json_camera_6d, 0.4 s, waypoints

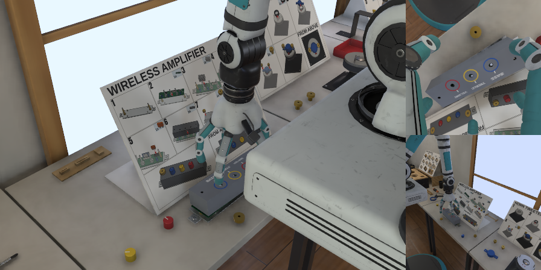R 68 46 934, 0 81 58, -75 -38 54, 134, tips 0 -78 147, 75 -18 147, 45 53 148, -46 62 147, -73 -20 147. Base. Camera 1505, 0 -81 -58
{"arm": {"position": [0.068, 0.046, 0.934], "rotation": [-0.661, 0.434, -0.612, -0.750, -0.384, 0.538], "gripper": 0.134, "thumb": [0.000, -0.078, 0.147], "index": [0.075, -0.018, 0.147], "middle": [0.045, 0.053, 0.148], "ring": [-0.046, 0.062, 0.147], "little": [-0.073, -0.020, 0.147]}, "base": [0.000, 0.000, 0.000]}

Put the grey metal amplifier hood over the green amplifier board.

{"arm": {"position": [0.068, 0.045, 0.933], "rotation": [-0.662, 0.434, -0.612, -0.750, -0.384, 0.539], "gripper": 0.140, "thumb": [0.000, -0.079, 0.147], "index": [0.074, -0.024, 0.147], "middle": [0.045, 0.063, 0.147], "ring": [-0.046, 0.063, 0.147], "little": [-0.075, -0.024, 0.146]}, "base": [0.000, 0.000, 0.000]}
